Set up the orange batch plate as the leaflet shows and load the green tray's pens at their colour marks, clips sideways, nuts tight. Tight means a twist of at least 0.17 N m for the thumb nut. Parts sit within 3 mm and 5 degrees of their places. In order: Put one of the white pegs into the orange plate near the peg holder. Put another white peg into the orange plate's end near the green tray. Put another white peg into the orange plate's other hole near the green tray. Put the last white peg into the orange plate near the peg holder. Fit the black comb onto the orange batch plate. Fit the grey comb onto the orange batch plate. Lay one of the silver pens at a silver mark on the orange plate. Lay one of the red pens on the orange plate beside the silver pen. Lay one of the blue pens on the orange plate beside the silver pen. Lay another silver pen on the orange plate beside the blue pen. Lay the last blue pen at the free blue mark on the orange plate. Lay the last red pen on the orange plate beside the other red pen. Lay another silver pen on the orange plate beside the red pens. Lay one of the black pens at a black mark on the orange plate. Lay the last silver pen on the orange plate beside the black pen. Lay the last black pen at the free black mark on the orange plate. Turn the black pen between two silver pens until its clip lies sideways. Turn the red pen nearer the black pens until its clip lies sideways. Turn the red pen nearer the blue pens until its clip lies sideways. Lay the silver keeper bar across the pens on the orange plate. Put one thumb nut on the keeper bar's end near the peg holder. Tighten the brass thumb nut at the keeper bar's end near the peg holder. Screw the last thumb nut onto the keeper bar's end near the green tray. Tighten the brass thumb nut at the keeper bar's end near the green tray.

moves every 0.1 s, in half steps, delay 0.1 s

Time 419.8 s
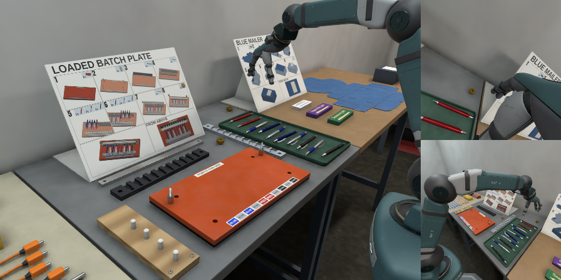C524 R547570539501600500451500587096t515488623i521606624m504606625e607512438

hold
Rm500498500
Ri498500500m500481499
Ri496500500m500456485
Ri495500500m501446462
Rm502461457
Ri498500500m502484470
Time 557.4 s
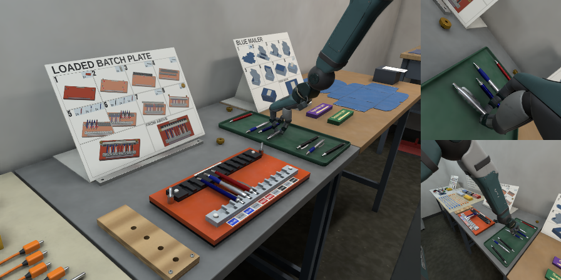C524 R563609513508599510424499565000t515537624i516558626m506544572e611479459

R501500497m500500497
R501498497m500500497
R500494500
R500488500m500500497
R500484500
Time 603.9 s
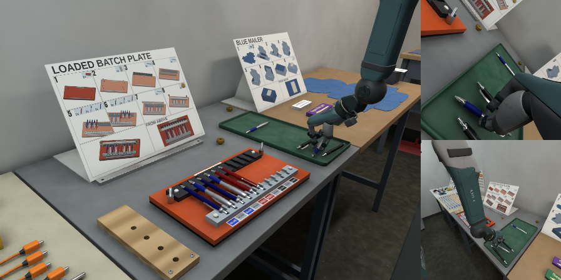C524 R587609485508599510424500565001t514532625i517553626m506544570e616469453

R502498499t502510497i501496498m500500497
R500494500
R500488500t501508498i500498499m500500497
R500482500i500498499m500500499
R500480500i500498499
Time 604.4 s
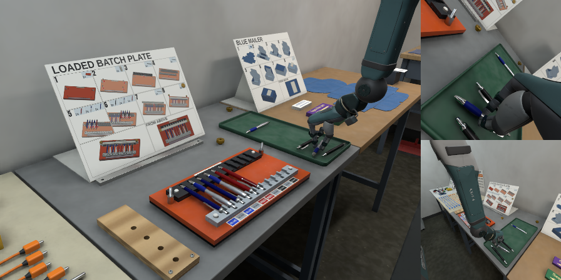C524 R588607485508599510424500565001t515532625i517553626m506544566e618467452

R500484500t501508498i500498499m500500501
hold
hold
R500500500
hold
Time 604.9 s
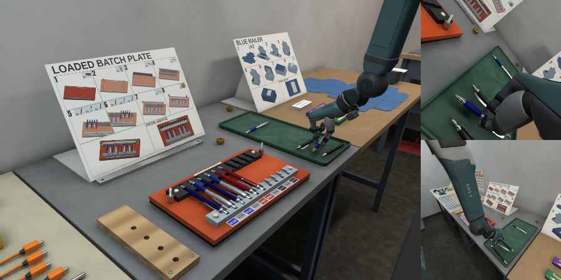C524 R588604485508599510424500565001t515532625i516552626m506544567e619465450

R499486498
R499466498
R489454493490508503500
R472456479476520507500
R457466469468530509500
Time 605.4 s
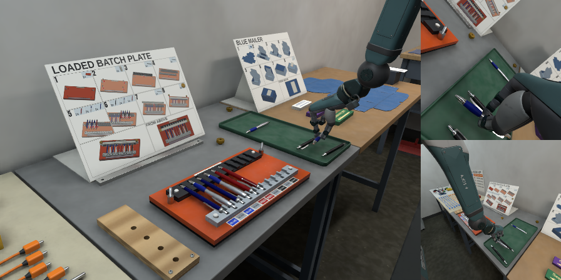C524 R585596482506600501429503570001t515532625i516552626m506544567e622458444

R449478462464536509500
R442486459461540508500t501509497i500497498
R440490458462544506500t502510497i501496498m500500499
R441494460463546503500i501496498
R438498464465546499500i501496498m500500498
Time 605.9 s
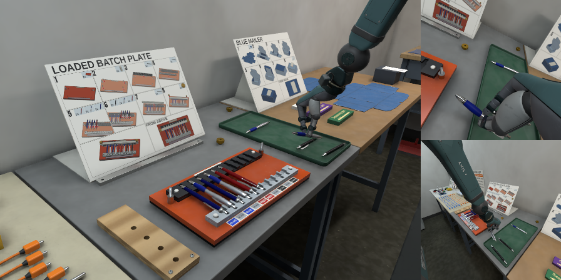C524 R570592471494594467459528587001t515532625i517552626m506544566e618457438

R436500465469546497500
R437500462469548494500t501510498
R440502458472550491500
R438502455475550489500
R436502449476550486500
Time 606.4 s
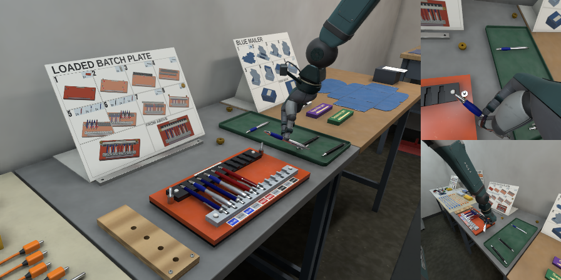C524 R552592459480583448502553585001t515533625i517552626m506544565e609461434

R439500445479552484500
R439500441485552481500
R440500435487552477500
R443504436493544479500
R446514441496534481500
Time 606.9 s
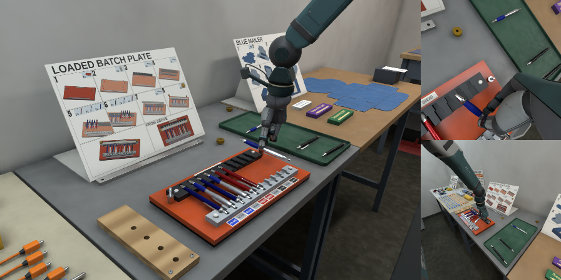C524 R536592443470581449549559564001t515533625i517552626m506544565e597469426

R453522453498520488500
R464528470500504496500
R479524484
hold
R500502500
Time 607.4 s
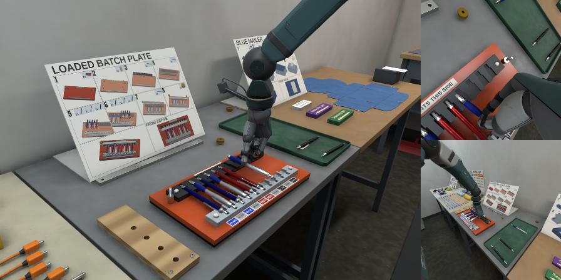C524 R528598435471582451557556560001t515533625i517552626m506544565e590476423

hold
hold
R499510498498508492500
R499520498497516483500
R499526498498514485500
R500524500500510491500t500508498i500497499
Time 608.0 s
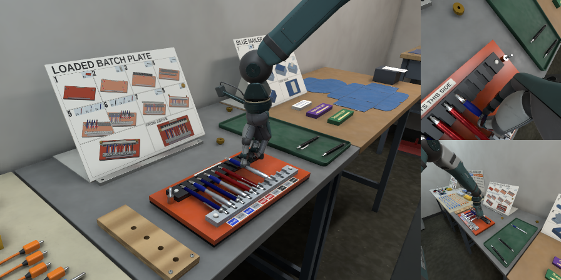C524 R527601435474584452566552555001t515533625i517552626m506544565e587481423

R502514499t500503499i500499500
R500504500t500499500i500501500
Rt501497500i500503501
R500500500499500498500t500495500i499505501
Rt500493499i498516500m500499504
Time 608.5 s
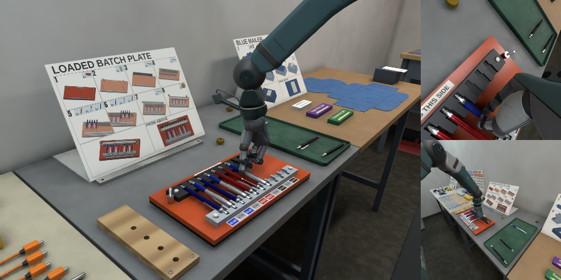C524 R528603435474584453568551553004t515530625i517553626m506544565e586483424

Rt500497499i498519499m500500506
Rt500503499i498518497m500500506
Ri498514498m500500505
Rm500500502
Rt500502500i499508501m500500502
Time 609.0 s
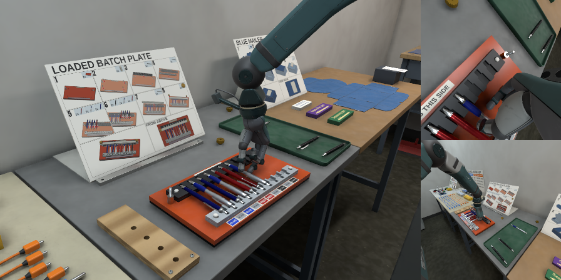C524 R527603435475584452568550553011t515529624i515566622m507543572e586483424

Ri499507502
Ri499506503
Ri499505504
Ri499505504
hold
Ri499505503
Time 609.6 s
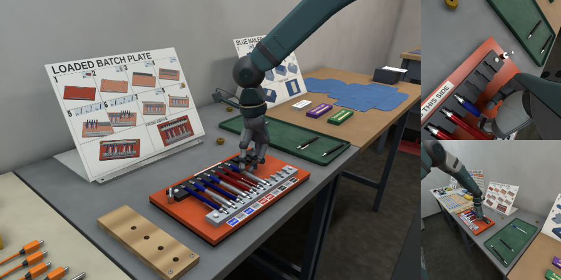C524 R528602435474584453568551553009t515530624i515565625m507543574e586483424

hold
hold
hold
hold
R503484505
R508460514499500503500i499506501
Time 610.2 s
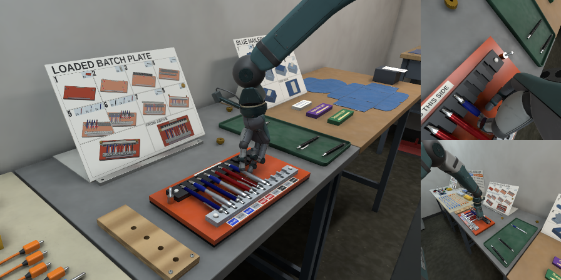C524 R528601435475584452568550553010t515530624i515567627m507543574e587482424

R524448535500488512500i500499499
R541452555499472519500i501495499
R551472570500458525500
R560492577505450529500i500497499
R565500574511448528500
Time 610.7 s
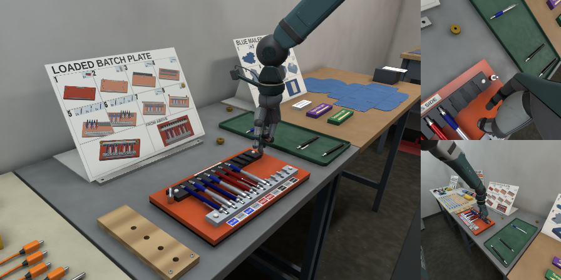C524 R539592450474580446540560569008t515530624i515564626m507543574e599468430

R569498569517448525500
R571498563522448522500
R570500559525448520500
R570500554529448515500
R570498550532448512500
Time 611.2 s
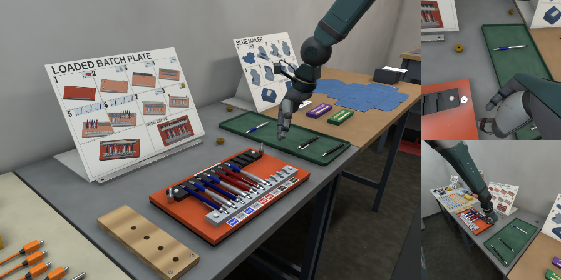C524 R557592467483586452489546588008t515530624i515563625m507543574e612460437

R571498545534450508500
R571498540537452504500
R571498536538452499500
R573500532541454495500
R571502528543456494500
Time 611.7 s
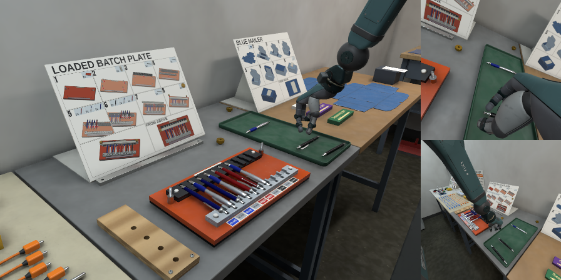C524 R577591478497598481448515584008t515530624i515563625m507543574e622456440

R570506527541462491500
R565522530528480493500
R557540532514498497500
R545542530505508497500
R533534525502508499500
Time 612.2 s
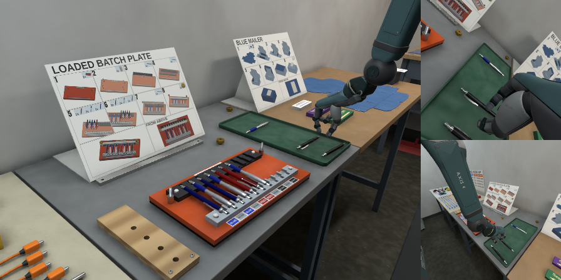C524 R592598487503600503437500577008t515530624i515563625m507543574e624460448

R520518514500506500500
hold
hold
hold
hold
R517518490500502500500
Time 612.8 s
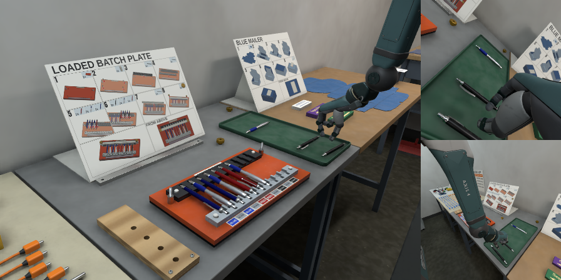C524 R595601489503600503439500579008t515530624i515563625m507543574e625462451

R532534479
R530540483502502499500
R516536491
R507522496
hold
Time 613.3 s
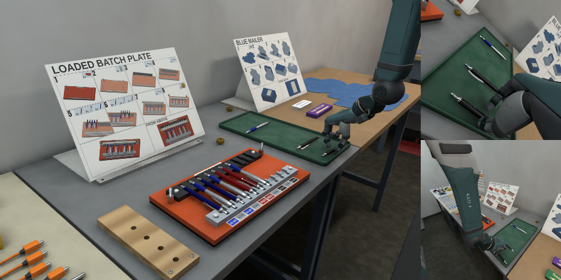C524 R600609485504600503440500580007t515531624i515563625m507543574e622468457

hold
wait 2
Rt499503500i500496500
hold
Rt500504500i501495500
Rt500504500i501494500
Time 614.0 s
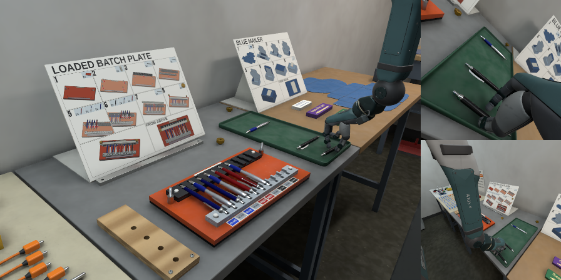C524 R600609485504600504440499580004t515533624i515562626m507543574e622468457

Rt500504500i501493500
R502504499t500504500i501492499
Rt500502500i501490499
Rt500502499i501492498
Rt500504498i501492497m500500498
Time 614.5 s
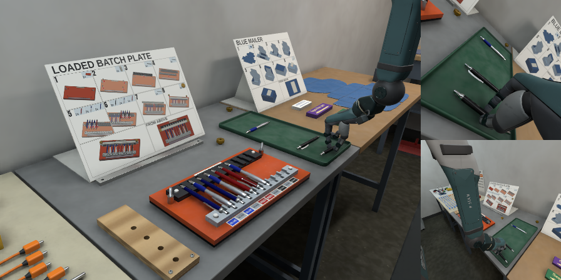C524 R600608486503600504440499580000t515536625i515559627m507543574e623468457

Rt501507498i502491497m500500497
R502502496t501506499m500500497
R502500496m500500497
R502496499
R500490500
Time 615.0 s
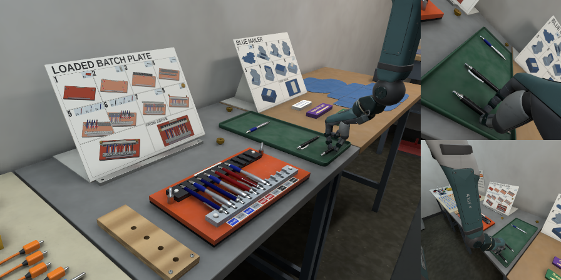C524 R600608485504600503440500580000t515536625i516557626m507544569e623468457

R500484500
R500482500
R500482500
R500488500
hold
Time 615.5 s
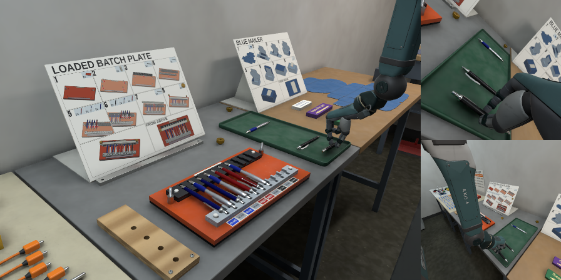C524 R600604485504600503440500580000t515536625i517557626m507544569e625464454

hold
hold
R497496499498490492500
R496492500497480483500
R495490499498468476500
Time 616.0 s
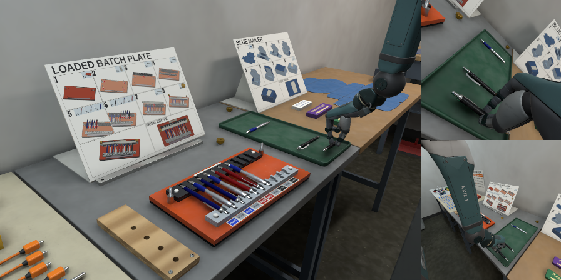C524 R600603485510599503434504575000t515536625i517557626m507544569e625463452

R493490499498460471500i500494498m500500499
R491488500496456468500
R491488500494452469500
R493492499495452471500
R492500498493452472500
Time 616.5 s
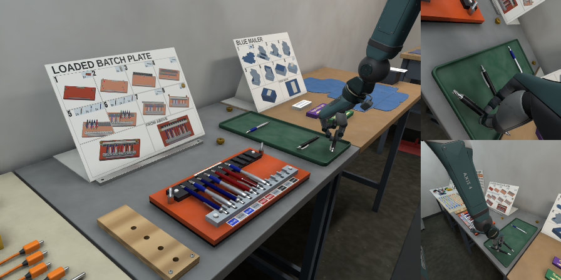C524 R599600486535593510414528542000t515536625i516557626m507544568e625460448

R492502498491450473500
R495502499492450474500
R495500499491450475500
R495500499489448476500
R495502499488448479500
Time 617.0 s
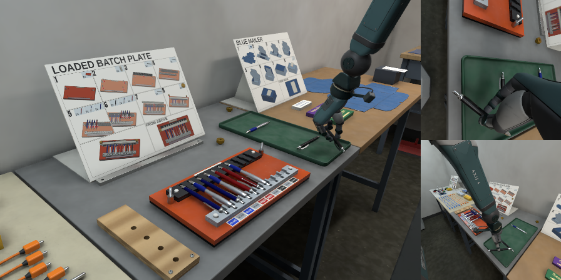C524 R598601486549583525415552491000t515536625i516557626m507544568e621462448

R496502498489448481500
R496500498487448482500
R496500498486448483500
R497500499484448484500
R498500501482448485500
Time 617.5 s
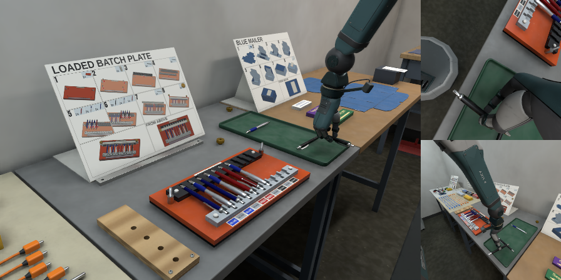C524 R597601486547580537437560451000t515536625i516557626m507544568e618465450

R498500501480448486500
R498500501480448489500
R498498501478448490500
R500498500476450491500
R498500501475450493500
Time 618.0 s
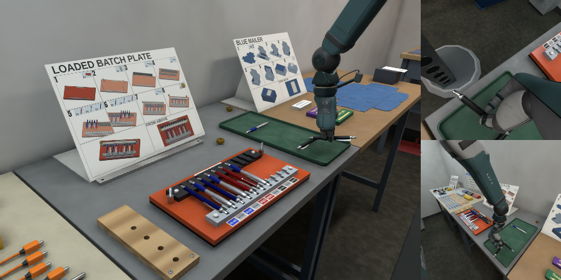C524 R597600486536584542476551417000t515536625i516557626m507544568e614470452

R498500501474450494500
R498498501470452496500
R498500501469452499500
R498500504469452502500
R498502504467454503500
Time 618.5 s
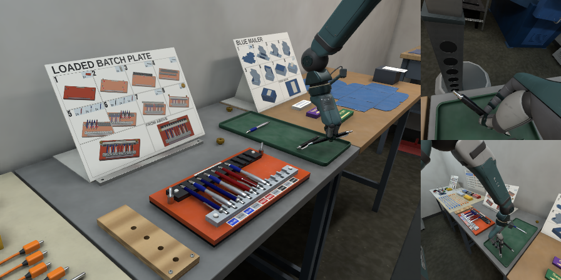C524 R596601487520593530520526406000t515536625i516557626m507544568e612476456

R498504504465456504500
R498508504465460504500
R498516504471466505500
R497524502476474507500
R498530501486486503500
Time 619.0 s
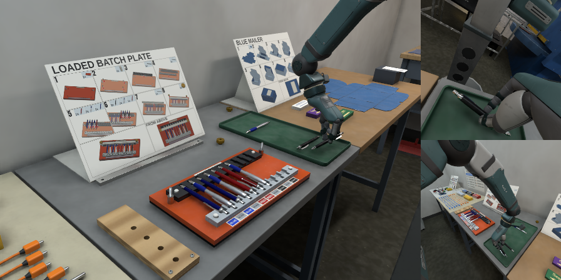C524 R595604487509599507551501414000t515536625i516557626m507544568e609485461

R498532501t501505499i501495499
R499520498t500502500i500498500
Rt500499500i500501500
Rt500497500i500503500
R500502500t500495499i500505499
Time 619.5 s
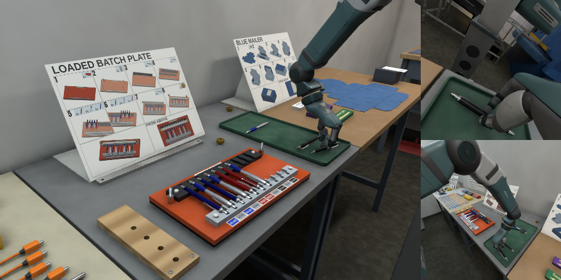C524 R595608487509599505553500415002t515534625i516558626m507544568e608489463

Rt500493499i499507499m500500502
Rt500496499i499505499m500499503
Rt500499500m500500505
Rt500501500i500501500m500500502
Ri500499500m499500502
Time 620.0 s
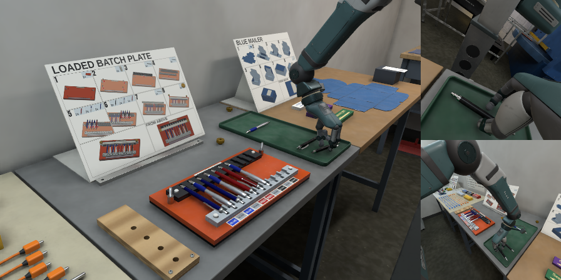C524 R595609487509599505553500415008t515530624i515564625m506543574e608489463

Rt500501500i500499500m499500502
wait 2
R499478498506506499500
R497458499514514497500t500496500i500504500
R497460499525526495500
R497474499534538495500
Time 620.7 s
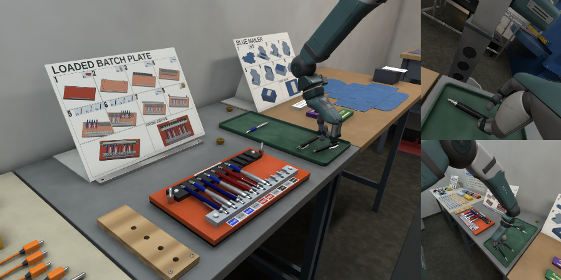C524 R595602487512598515543508410012t515527624i515566625m506543574e610482459

R496482500538546494500
R496488500538552494500t500499500
R496494500536554498500
R495500503535552501500
R496502505532554505500
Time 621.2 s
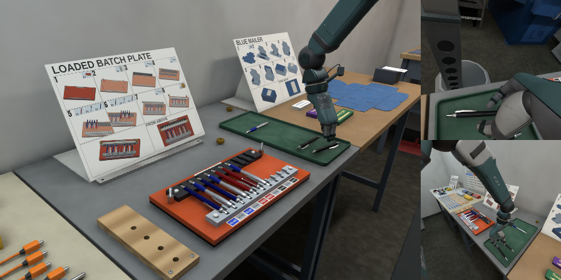C524 R593600488530587539494543410014t515526624i515567625m506543574e612473454

R496502505531556506500
R496500505527556507500
R498502504526556508500
R497502506525558511500
R497502506524558514500
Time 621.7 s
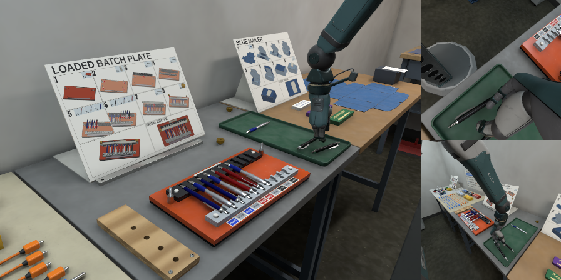C524 R593600489544580540452559435014t515526624i515567625m506543574e615469451

R497500506521558516500
R497500506519558517500
R497502506517558518500
R497500506516558521500
R499498505514558524500
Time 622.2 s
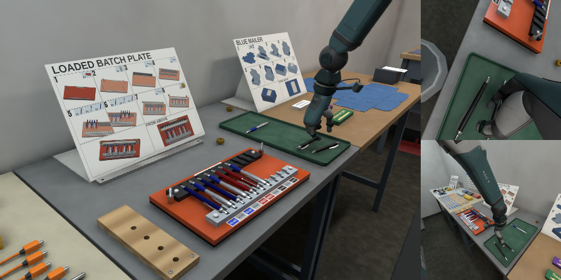C524 R592600491550582528418555482014t515526624i515567625m506543574e618465450

R499500505512558525500
R499500505510558526500
R499500505509556527500
R500500504508556530500
R501498506507554533500
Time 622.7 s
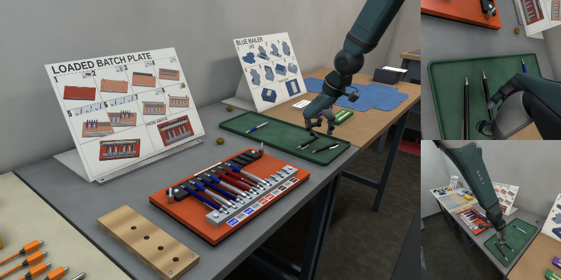C524 R591600492538592511412532534014t515526624i515567625m506543574e621462449

R501498506507554533500
R503500505505552534500
R502500503504546532500
R502500503502538529500
R502502503501528522500
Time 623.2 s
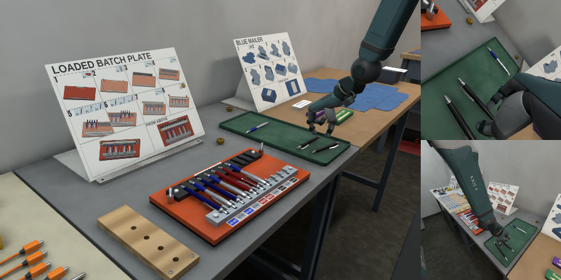C524 R591600493512599503430506572014t515526624i515567625m506543574e623462451

R503502501501520518500
R503500501501512511500
hold
hold
hold
R511510487500502500500
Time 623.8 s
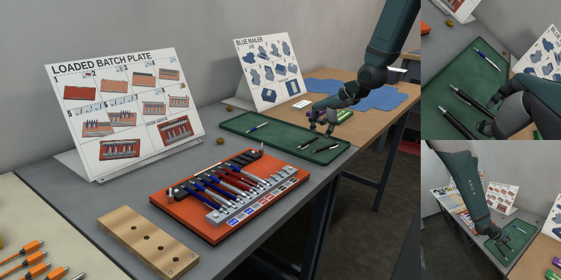C524 R591601493503600503438500578014t515526624i515567625m506543574e624463452

R523520475498504501500
R527526471498504501500
R525528472498504501500
R515528482
R505526493
